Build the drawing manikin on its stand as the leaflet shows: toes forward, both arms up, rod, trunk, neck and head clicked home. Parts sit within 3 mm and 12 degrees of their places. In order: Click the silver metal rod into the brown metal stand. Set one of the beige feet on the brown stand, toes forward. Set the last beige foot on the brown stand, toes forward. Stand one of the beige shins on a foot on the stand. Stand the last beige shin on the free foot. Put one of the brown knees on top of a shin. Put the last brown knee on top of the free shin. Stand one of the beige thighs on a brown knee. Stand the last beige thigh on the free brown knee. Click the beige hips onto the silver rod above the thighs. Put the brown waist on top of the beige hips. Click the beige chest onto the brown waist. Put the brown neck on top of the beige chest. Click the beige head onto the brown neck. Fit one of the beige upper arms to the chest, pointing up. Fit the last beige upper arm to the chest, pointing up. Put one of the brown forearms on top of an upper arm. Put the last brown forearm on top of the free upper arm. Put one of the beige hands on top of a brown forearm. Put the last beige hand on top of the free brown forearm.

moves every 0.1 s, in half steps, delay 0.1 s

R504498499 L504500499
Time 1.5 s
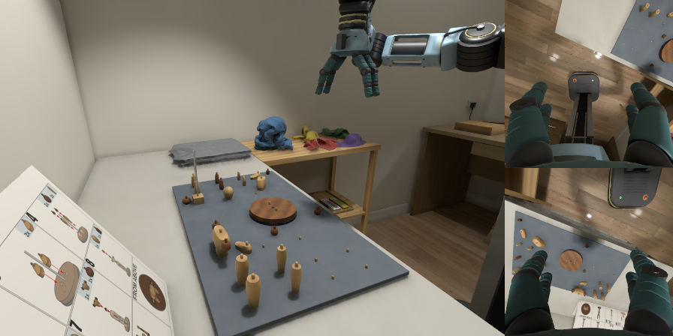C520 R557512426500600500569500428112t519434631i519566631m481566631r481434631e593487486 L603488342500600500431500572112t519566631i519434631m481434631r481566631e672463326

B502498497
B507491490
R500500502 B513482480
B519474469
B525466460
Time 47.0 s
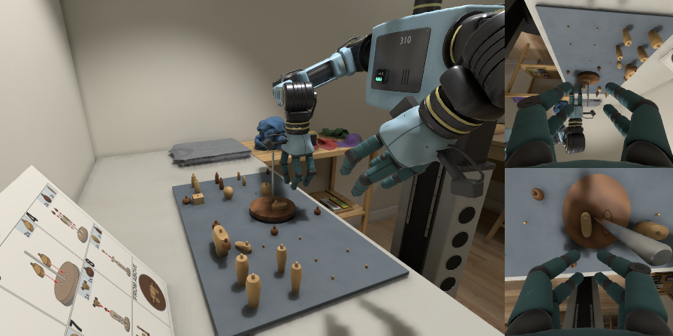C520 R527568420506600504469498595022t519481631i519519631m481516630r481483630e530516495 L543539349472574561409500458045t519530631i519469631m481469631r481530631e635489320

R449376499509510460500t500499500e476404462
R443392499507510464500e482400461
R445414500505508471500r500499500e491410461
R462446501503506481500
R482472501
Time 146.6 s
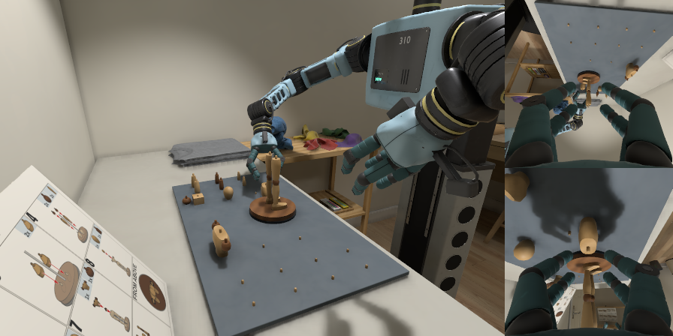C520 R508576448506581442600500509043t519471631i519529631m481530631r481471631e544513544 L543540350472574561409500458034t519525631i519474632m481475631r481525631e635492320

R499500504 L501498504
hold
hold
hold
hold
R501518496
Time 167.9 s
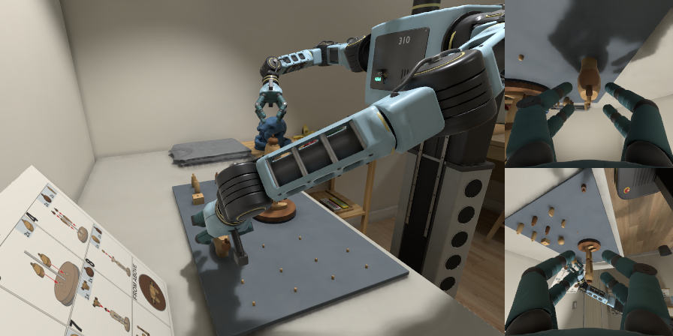C520 R515540494497574433600500495036t519474631i519526631m481525631r481475631e582485570 L480580377473569567407500463044t519530631i519470631m481470631r481530631e564509345

hold
Lt500494500i500505500m500506500r500495500
Lt500488500i500511500m500512500r500489500
Lt500488500i500511500r500489500
Lt500495500i500509500m500505500r500496500
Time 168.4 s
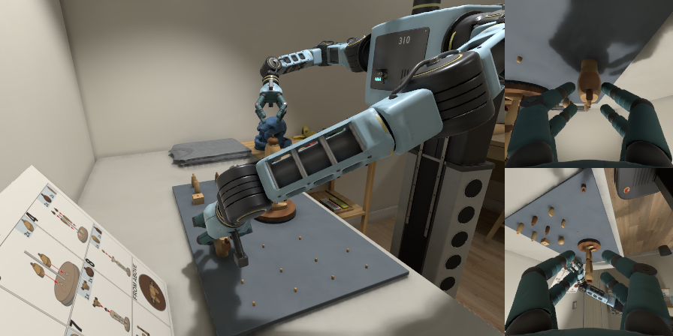C520 R515540494497574433600500495036t519474631i519526631m481525631r481475631e582485570 L480580377473569567407500463030t519522631i519476631m481477631r481523631e564509345

Lt500501500i500499500m500504500r500496500
Lt500493498i500508498m500507498r500493498
Lt500483494i500522492m500520492r500480492
Lt500476490i500534484m500530484r500470485
Lt500478490m500523487r500477487
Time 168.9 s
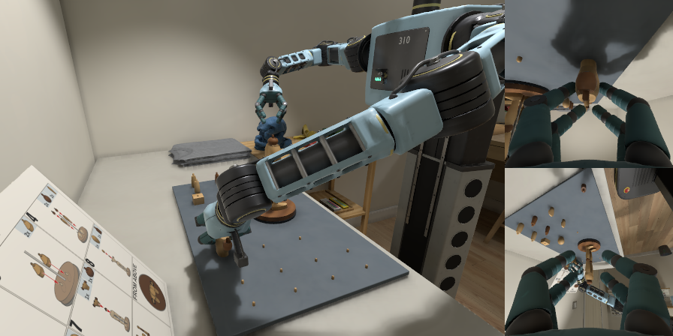C520 R515540494497574433600500495036t519474631i519526631m481525631r481475631e582485570 L480580377473569567407500463026t519519631i519477631m481492627r481508627e564509345

Lt500482493i500529487m500512494r500488494
Lt500485494i500526489m500508496r500492496
Lt500486495i500524490m500506497r500494497
Lt500487495i500523491m500505497r500495497
Lt500488496i500521492m500504498r500496498
hold
L502490500r500496498
L502476500t500488496
L507454507i500520493r500497499
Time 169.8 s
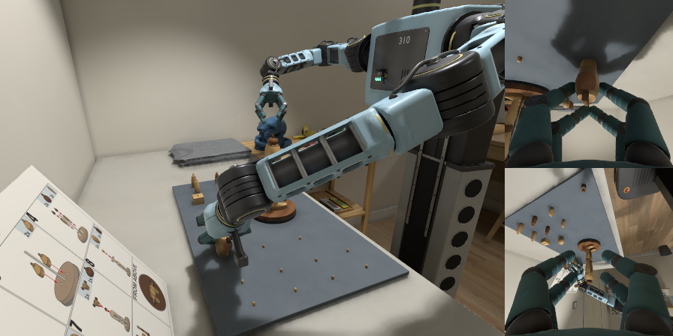C520 R515540494497574433600500495036t519474631i519526631m481525631r481475631e582485570 L480580377473569567407500463026t519519631i519477631m481494626r481506626e564509345

L518430519500502500500m500504499
L528412531
L539400544e533428451
L544396551
L549396554t500489496i500519493m500503498
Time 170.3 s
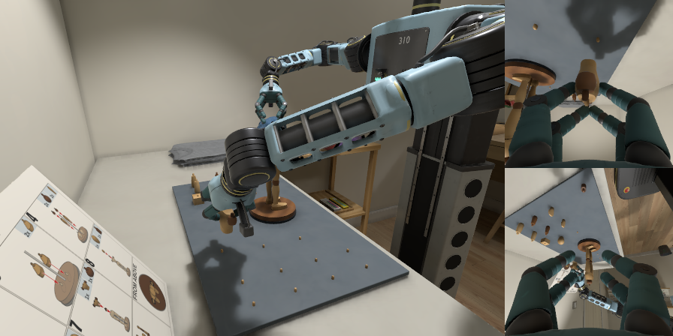C520 R515540494497574433600500495036t519474631i519526631m481525631r481475631e582485570 L483566381473570567407500463026t519519631i519477631m481494627r481507627e569499336

L550396558
L550396558500504500500t500490497m500502499r500498499
L552400561
L555404565t500489497m500503499r500497499
L558410568t500489496
